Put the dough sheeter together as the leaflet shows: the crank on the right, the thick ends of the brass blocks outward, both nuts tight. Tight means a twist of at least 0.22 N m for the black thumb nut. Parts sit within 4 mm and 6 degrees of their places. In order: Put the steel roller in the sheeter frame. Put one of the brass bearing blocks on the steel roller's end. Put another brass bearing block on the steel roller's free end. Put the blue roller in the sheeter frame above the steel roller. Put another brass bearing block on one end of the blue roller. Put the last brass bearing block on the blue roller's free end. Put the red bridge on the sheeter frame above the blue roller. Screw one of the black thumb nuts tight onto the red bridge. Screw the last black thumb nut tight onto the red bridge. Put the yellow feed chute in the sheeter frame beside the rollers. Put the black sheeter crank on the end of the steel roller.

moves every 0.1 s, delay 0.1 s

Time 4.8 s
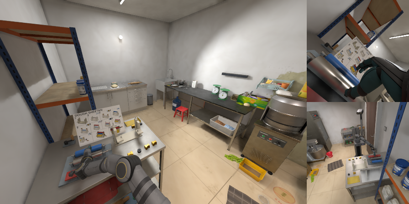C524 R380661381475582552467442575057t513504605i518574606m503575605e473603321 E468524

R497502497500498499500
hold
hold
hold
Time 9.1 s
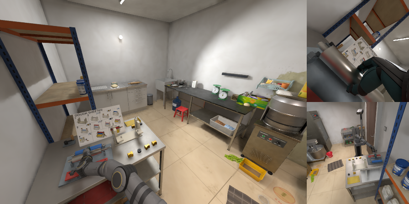C524 R375665387475582552464442573037t513512605i517562605m503562605e468614318 E468524

hold
hold
hold
hold
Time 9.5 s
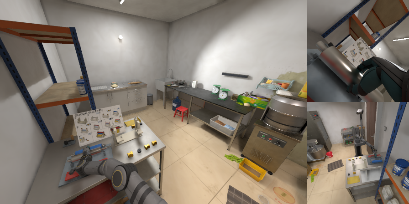C524 R376664387475582552464442573037t512512605i518562605m504562605e469613318 E468524

R506483497499502500500
R512471494499504500500
R523463489500508501500
R533467485500512500500
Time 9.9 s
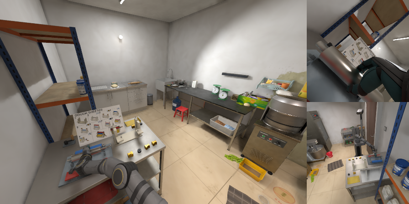C524 R377660386476582552465443574037t512512605i518562605m504562605e470609319 E468524

R537474483500513500500
R538479483500514500500
R543481482500515500500e517472502
R550480479499518500500t505537487m500489496e517470499
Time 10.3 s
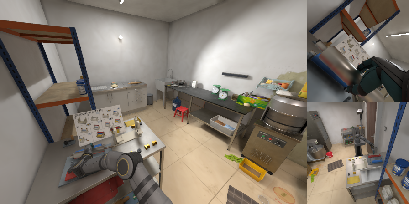C524 R388651381483582555476442578037t512512605i518562605m504562605e476596320 E468524

R555478476499520500500e519470498
R557477475500521500500e517469493
R552479477500520499500
R545482481500517499500
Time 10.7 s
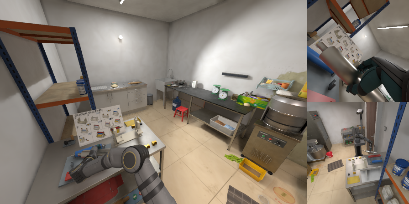C524 R406645374495582557494443582037t514512605i518562605m504562605e482586320 E468524

R529488487499512499500
R515493494
R505496498
hold
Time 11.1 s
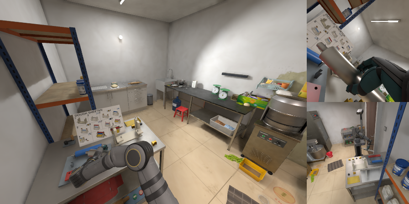C524 R418641369505582557506443582037t514512605i518562605m503562605e486580318 E468524

hold
hold
B500497502
B500492506
B500485512
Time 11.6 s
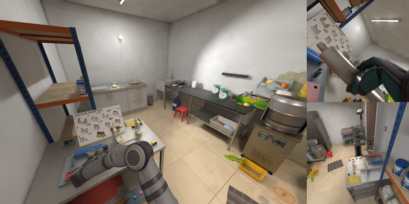C524 R418641369505582557507443582037t514512605i518562605m503562605e486580318 E468524

B500479517
B500472521
B501466526
B501460531
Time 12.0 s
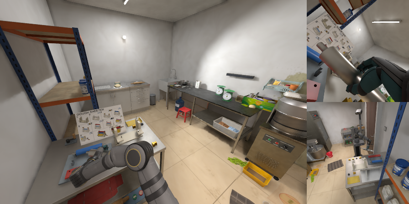C524 R418641369505582557507443582037t514512605i518562605m503562605e486580318 E468524

B502455535
B502450539
B502445543
B502440547
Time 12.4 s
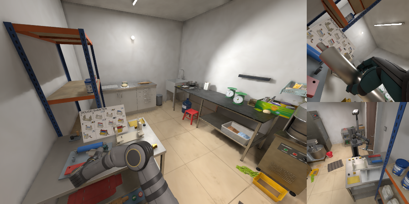C524 R418641369505582557507443582037t514512605i518562605m503562605e486580318 E468524

B502436550
B503432553
B503429555
B504426557
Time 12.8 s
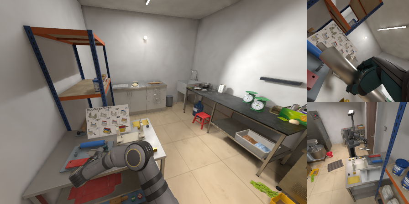C524 R418641369505582557507443582037t514512605i518562605m503562605e486580318 E468524

Rt502537487m500490497 B504423559
B504421561
B504421562
B505420563
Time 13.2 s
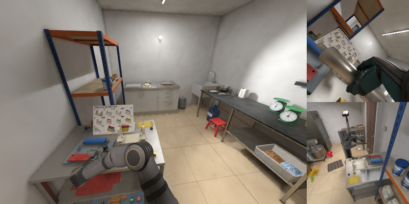C524 R418641369505582557507443582037t513512605i518562605m503562605e486580318 E468524

B505420563
B504420562
R501497500 B504421561
B504422561
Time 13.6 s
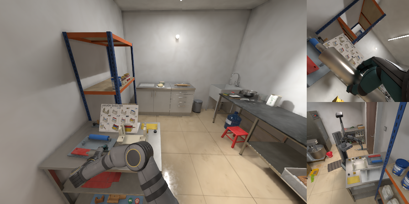C524 R418641369505582557507443582037t513512605i518562605m503562605e485580318 E468524

B504423560
B504426558
B504429555
B503433552
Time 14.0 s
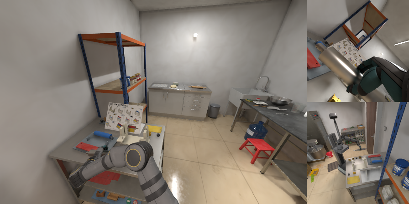C524 R418641369505582557507443582037t513512605i518562605m503562605e485580318 E468524

B502436549
B502440546
B502445543
B502450539
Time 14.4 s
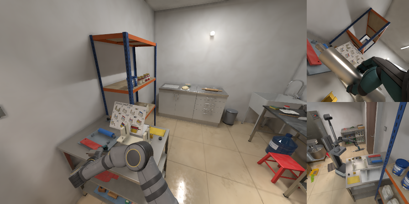C524 R418641369505582557507443582037t513512605i518562605m503562605e485580318 E468524

B502456535
B501461531
B501467526
B500473521
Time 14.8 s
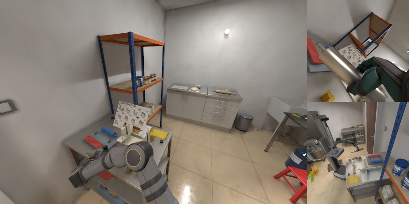C524 R418641369505582557507443582037t513512605i518562605m503562605e485580317 E468524

B500479516
B500485511
B500492506
hold
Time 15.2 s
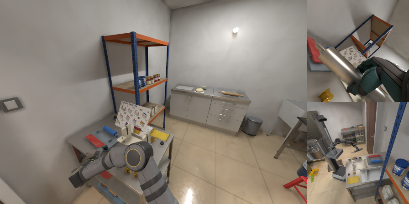C524 R418641369505582557507443582037t513512605i518562605m503562605e485580318 E468524

hold
hold
hold
hold
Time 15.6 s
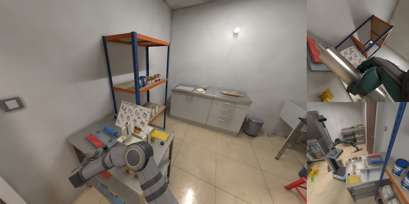C524 R418641369505582557507443582037t513512605i518562605m503562605e486580318 E468524

E503508
E510530
E519557
E524573
E521566
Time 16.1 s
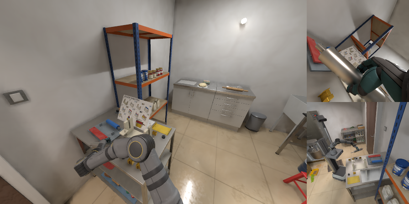C529 R422639372507582557509443582037t513512605i518562605m503562605e488578319 E470529

hold
hold
hold
hold
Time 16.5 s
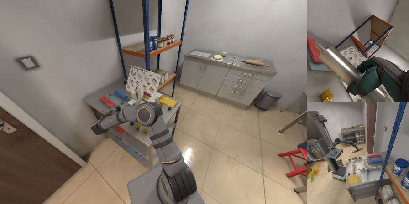C541 R432635379511582556515443581037t513512605i518562605m503562605e495573322 E474542

hold
Rt504537487
hold
B504500500
B515499500
B530499500
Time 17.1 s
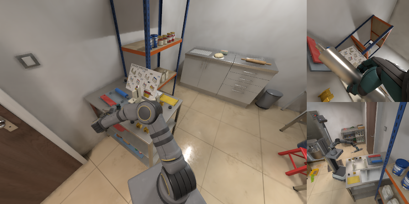C542 R433634380511582556515443581037t513512605i518562605m503562605e495573322 E474542

B538498500
B536499500
B522499500
hold
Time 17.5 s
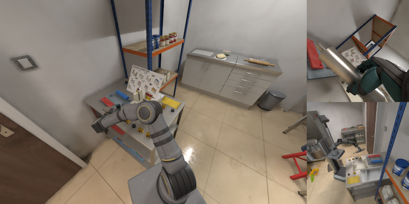C542 R433635379511582556515443581037t513512605i518562605m503562605e495573321 E474542

hold
hold
hold
hold
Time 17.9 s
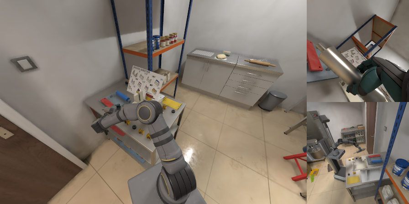C542 R433634380511582556515443581037t513512605i518562605m503562605e495573322 E474542

hold
R513494507500503500500
R525491516500505500500
R540487527500509501500
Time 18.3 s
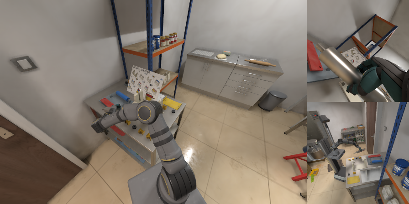C542 R433635380511582556515443581037t513512605i518562605m503562605e495573322 E474542

R547485532500510501500
R551484534500512501500
R552484535500512500500
R552484535500512501500e522495503
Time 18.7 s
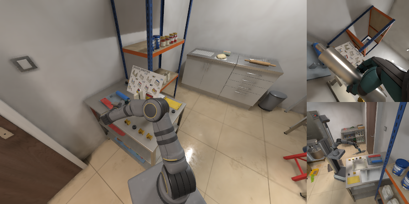C542 R448631391517582554525443578037t513512605i518562605m503562605e502570322 E474542

R552484535500512500500
R549485533500511501500
R544485530500510500500
R538487526500509500500
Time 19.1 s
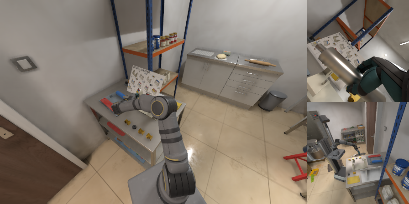C542 R466627403524583551536444574037t513512605i518562605m503562605e509568323 E474542

R534489523500508500500
R536495525500508501500
R540501527501509501500
R534510522501508501500
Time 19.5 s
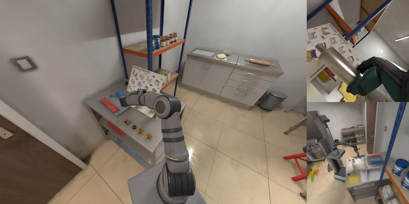C542 R479624412529583548544444570037t513512605i518562605m503562605e512569324 E474542

R521516513
R508513504500502500500
R502506500
R500499499
